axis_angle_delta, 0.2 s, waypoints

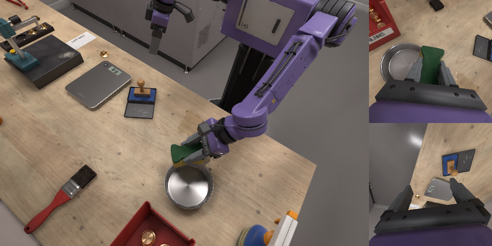R 496 -246 195, 14 -20 -97, 83 56 0, 94. L 732 77 102, 46 -47 -75, -71 -70 0, 40. Camera 959 185 647, -47 -27 -84, -59 81 7

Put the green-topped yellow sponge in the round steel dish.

right position: 0.0 0.0 0.0
left position: 2.7 2.4 0.5; rotation: 0.00 0.00 1.00 11.5; gripper: 3.8
